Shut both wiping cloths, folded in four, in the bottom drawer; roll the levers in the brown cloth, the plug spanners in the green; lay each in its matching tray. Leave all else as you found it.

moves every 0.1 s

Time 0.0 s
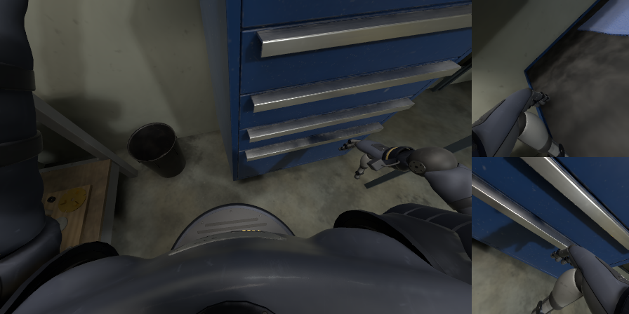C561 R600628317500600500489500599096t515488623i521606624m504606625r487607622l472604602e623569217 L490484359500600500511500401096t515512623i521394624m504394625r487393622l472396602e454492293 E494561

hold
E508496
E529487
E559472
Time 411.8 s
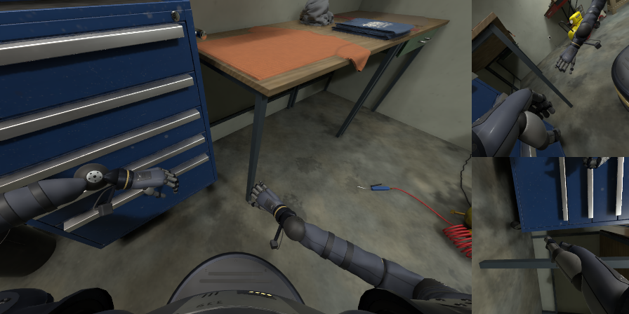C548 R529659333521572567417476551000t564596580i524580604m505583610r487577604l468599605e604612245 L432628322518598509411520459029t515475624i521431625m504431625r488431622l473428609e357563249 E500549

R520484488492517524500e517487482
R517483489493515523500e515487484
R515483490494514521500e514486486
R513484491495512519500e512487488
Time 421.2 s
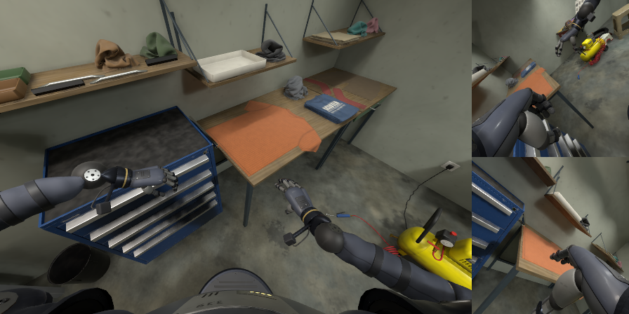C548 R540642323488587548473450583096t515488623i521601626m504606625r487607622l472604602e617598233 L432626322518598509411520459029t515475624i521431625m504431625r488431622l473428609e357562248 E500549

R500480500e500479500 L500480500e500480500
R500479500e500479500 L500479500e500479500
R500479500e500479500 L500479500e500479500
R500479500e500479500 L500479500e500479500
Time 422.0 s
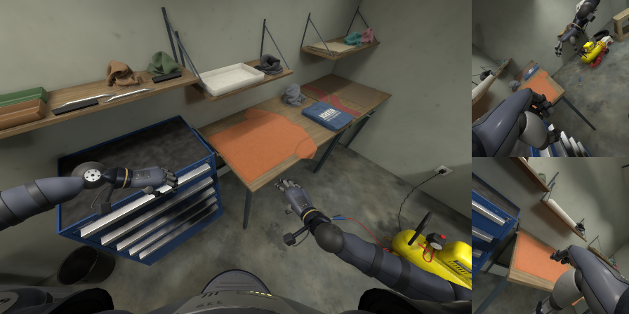C548 R540642323488587548473450583096t515488623i521601626m504606625r487607622l472604602e617598233 L432626322518598509411520459029t515475624i521431625m504431625r488431622l473428609e357562248 E500549

R500480500e500480500 L500480500e500480500
R500481500e499480500 L500481500e500480500
R500483500e498481499 L501483500e500481501
R500487500e498484498 L501487500e501484501
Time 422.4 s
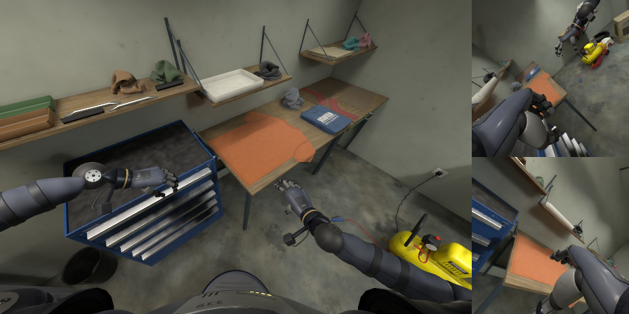C548 R540642323488587548473450583096t515488623i521601626m504606625r487607622l472604602e617598233 L432627322518598509411520459029t515475624i521431625m504431625r488431622l473428609e357563248 E500549

R500492500e499490499 L500492500e500490500
hold
hold
hold
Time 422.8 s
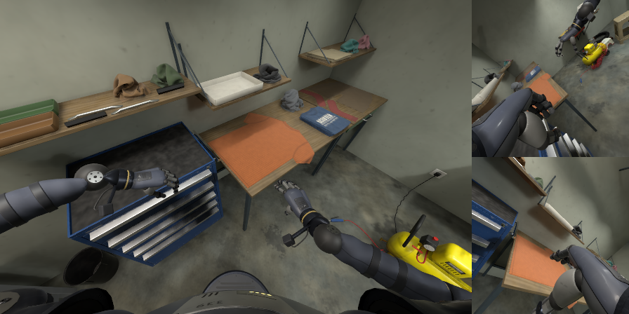C548 R540644323488587548473450583096t515488623i521601626m504606625r487607622l472604602e616599232 L432628322518598509411520459029t515475624i521431625m504431625r488431622l473428609e357563249 E500549

hold
B500500501
B500500510
B500500525
L499500499 B500500542
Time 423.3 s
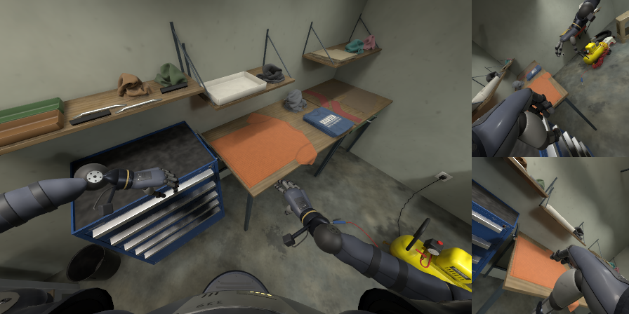C548 R540643323488587548473450583096t515488623i521601626m504606625r487607622l472604602e616599234 L432628322518598509411520459029t515475624i521431625m504431625r488431622l473428609e356563247 E500549

L498500499 B500500555
R498499500 B500500564
L498499499 B500500569
R499500500 B500500570
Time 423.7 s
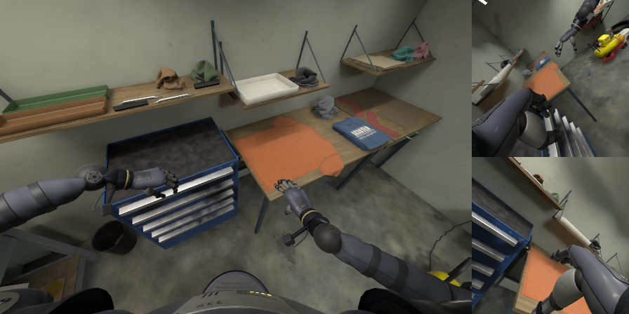C548 R540643323488587548473450583096t515488623i521601626m504606625r487607622l472604602e617599233 L432628321518598509411520459029t515475624i521431625m504431625r488431622l473428609e357563248 E500549

B500500566
L501500500 B500500557
B500500544
B500500529
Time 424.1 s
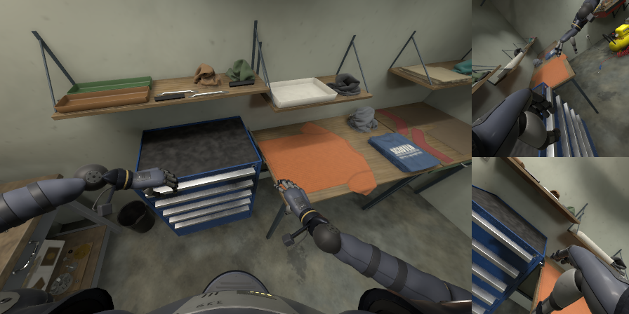C548 R540643324488587548473450583096t515488623i521601626m504606625r487607622l472604602e617599233 L432628322518598509411520459029t515475624i521431625m504431625r488431622l473428609e357563248 E500549

R502500500 L502500501 B500500513
R503500499 B506500505
B517500506
L501500502 B529500513
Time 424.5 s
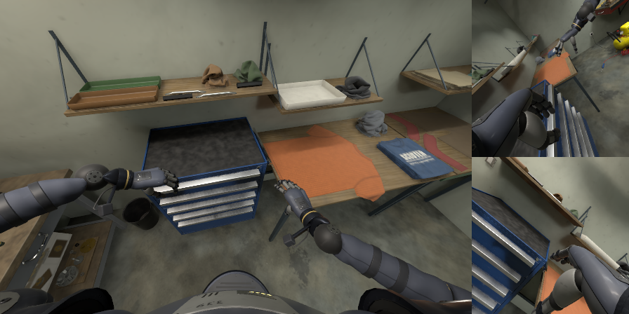C548 R540643324488587549473450582096t515488623i521601626m504606625r487607622l472604602e617599236 L432628322518598509411520459029t515475624i521431625m504431625r488431622l473428609e357563251 E500549

B540501519
B551501523
R498501504 L498502504 B558501525
B563502527
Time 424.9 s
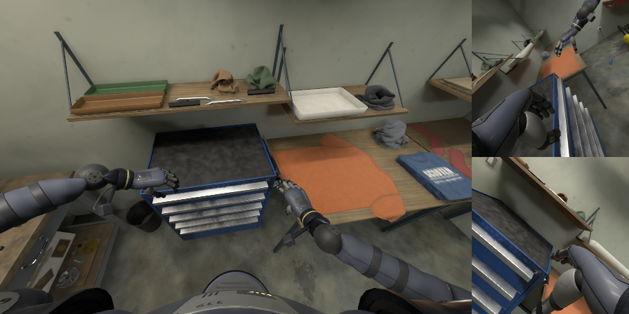C548 R540643323488587548473450583096t515488623i521601626m504606625r487607622l472604602e617599232 L432628322518598509411520459029t515475624i521431625m504431625r488431622l473428609e357563249 E500549

B564502530
B563502528
B560501526
B554501524
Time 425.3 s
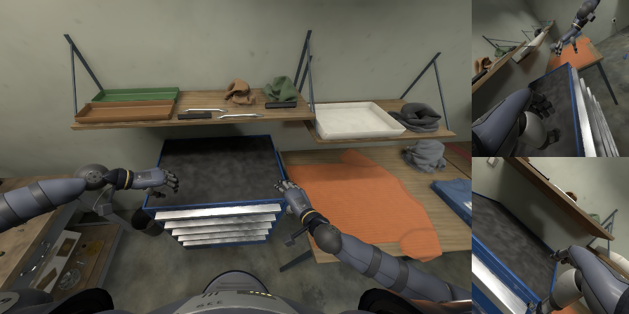C548 R540644323488587548473450583096t515488623i521601626m504606625r487607622l472604602e616599232 L432628322518598509411520459029t515475624i521431625m504431625r488431622l473428609e357563248 E500549

B544501520
B533501516
B522500509
hold
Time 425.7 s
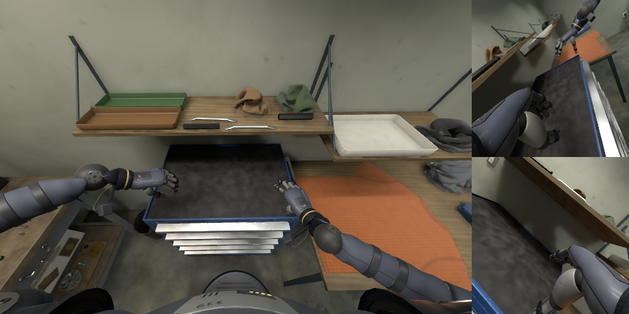C549 R540644323488587548473451583096t515488623i521601626m504606625r487607622l472604602e617598231 L432628321518598508411520459029t515475624i521431625m504431625r488431622l473428609e357563247 E500549

L501498496
hold
hold
hold
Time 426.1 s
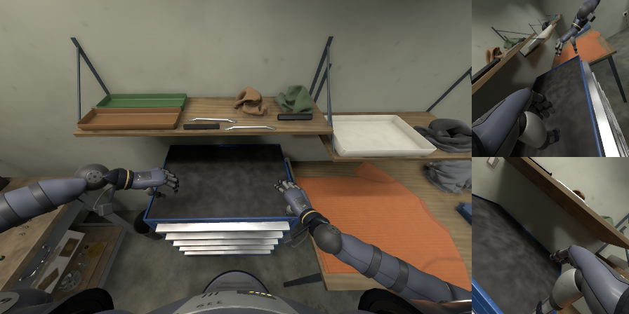C548 R540643324488587548473450583096t515488623i521601626m504606625r487607622l472604602e616599233 L432628322518598509411520459029t515475624i521431625m504431625r488431622l473428609e357563249 E500549

hold
hold
hold
hold
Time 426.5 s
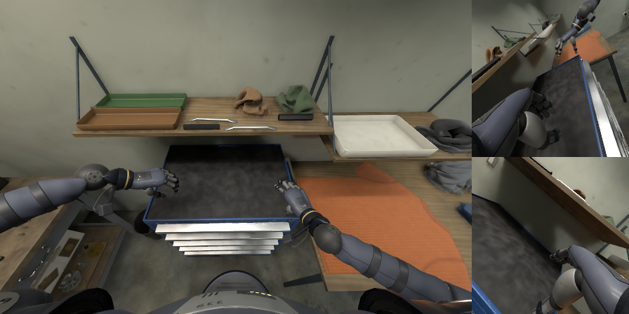C548 R540643323488587548473450583096t515488623i521601626m504606625r487607622l472604602e617599232 L432628322518598509411520459029t515475624i521431625m504431625r488431622l473428609e357563248 E500549

hold
hold
L503499502501500499500
L511495503503500496500
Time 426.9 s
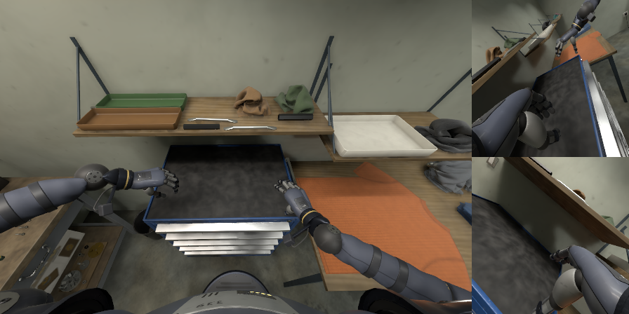C548 R540643323488587548473450583096t515488623i521601626m504606625r487607622l472604602e617599232 L433628322519598509411521459029t515475624i521431625m504431625r488431622l473428609e357563248 E500549

L521490505505500491500
L530485508508500487500
L536479511511498484500e503509507
L539475514512495482500e504510509
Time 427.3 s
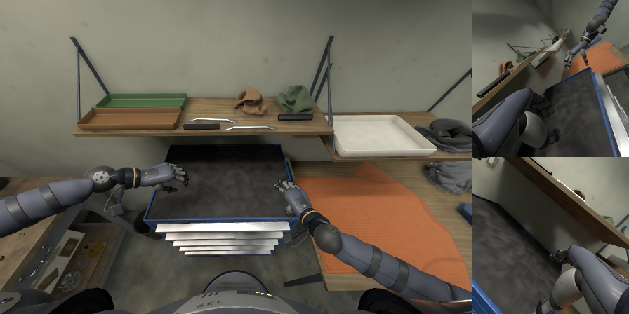C548 R540643323488587548473450583096t515488623i521601626m504606625r487607622l472604602e616599233 L445621326535591520417541462029t515475624i521431625m504431625r488431622l473428609e358567251 E500549

L538472518512492481500e505514510
L534472519511488482500e506517510
L527476520509484484500e507517510
L522483518506482488500e509518512
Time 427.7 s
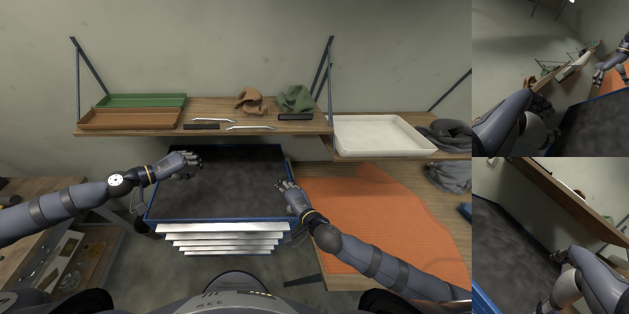C548 R540643323488587548473450583096t515488623i521601626m504606625r487607622l472604602e616599232 L460609334552575541438566458029t515475624i521431625m504431625r488431622l473428609e360573255 E500549

L516492515502481493500e510519511
L510504511496481498500e510519510
L507513505492483502500e510518510
L506520498490486506500e509516510
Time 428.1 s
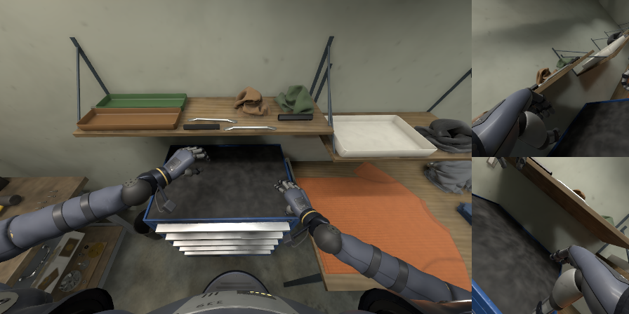C548 R540644323488587548473450583096t515488623i521601626m504606625r487607622l472604602e616599232 L465609340545573551454568443029t515475624i521431625m504431625r488431622l473428609e365581260 E500549

L505523492488490508500e509514509
L505524487488494509500e508511508
L504522484489497510500e507509507
L503517485490498509500e505508505
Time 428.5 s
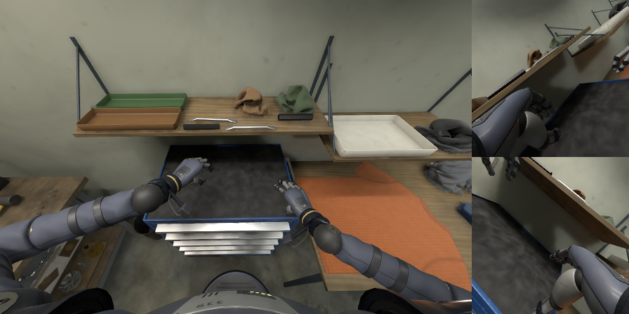C548 R540643323488587548473450583096t515488623i521601626m504606625r487607622l472604602e616599232 L466619335529586543455551427029t515475624i521431625m504431625r488431622l473428609e368586263 E500549

L502512489493499506500
L501506494496500503500
hold
hold
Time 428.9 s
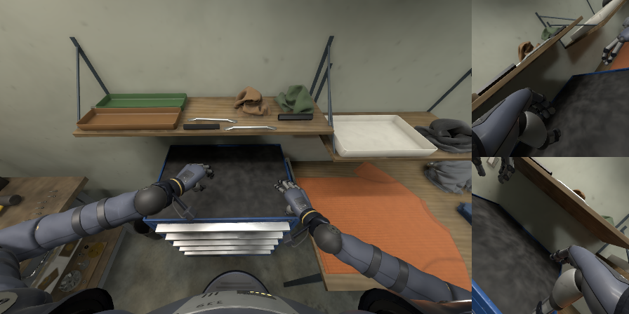C548 R540643323488587548473450583096t515488623i521601626m504606625r487607622l472604602e616599232 L467624331521591535452541422029t515475624i521431625m504431625r488431622l473428609e369587265 E500549

R497493504499498500500t500505501i500501500m500498500r500498500l500499501 L501493500t500499500m500501500r500501500l500502500
R494485508498496499500t500514501i500493500m500490500r500490500l500493504 L502486500t500497500i500501500
R492478513496495499500t500515501i500491500m500488500r500489500l501492504 L502479502499501500500t501490498i500504499m500503499
R490473515495494499500t500512500i500490499m500488500r500489500l501492504 L501474503499501501500t500497500i500501500m500501500
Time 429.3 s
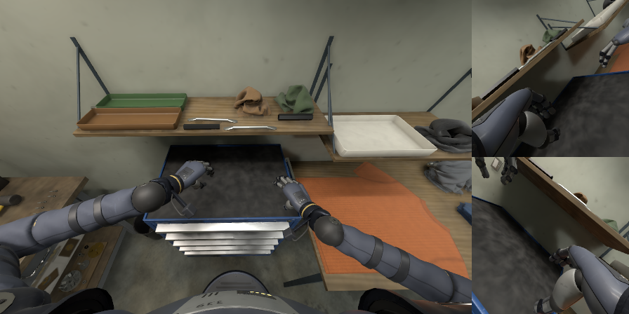C548 R538638327487588545469453583081t515500625i521595626m504597625r487598622l472599605e618596239 L467618331521592534452540422024t515471624i521433625m504433625r488432622l473430609e369585267 E500549

R489468517495492499500t500512500i500491499m500488500r500489500l501491504 L502469502499501501500t500502500
R489464517494491499500t500513500i500489500m500488500r500489500l500492503 L503467502
R490461515493491498500t500514500i500487500m500488500r500489500l500490502 L504466503499501501500
R491460512494491498500t500511500i500488500m500488500r500489500l500488500 L504466504
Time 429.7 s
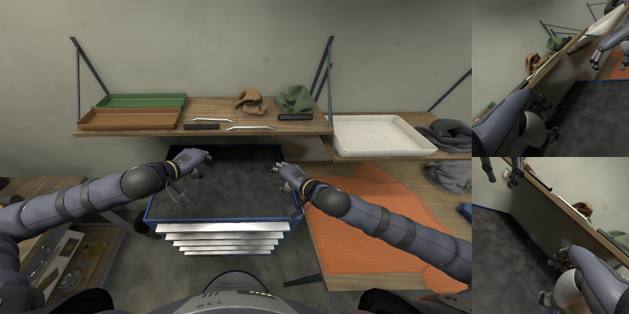C548 R533623333484592535458461582051t515516625i521581625m504583625r487584622l473587610e621588254 L468605332521592533450539422025t515473624i521433625m504433625r488432622l473430609e370580272 E500549

R494459509495492499500t500509500i500488500m500488500r500488500l500489500 L505465505499501500500
R497459507497494500500t500504500i500493500l500492500 L507466506499502500500
R499458506498496500500t500504499i500497500m500499500r500492499l500492500 L507467509499502501500
R499458505t500501500i500497500m500497500r500496500l500498500 L507468511498501501500e510483523
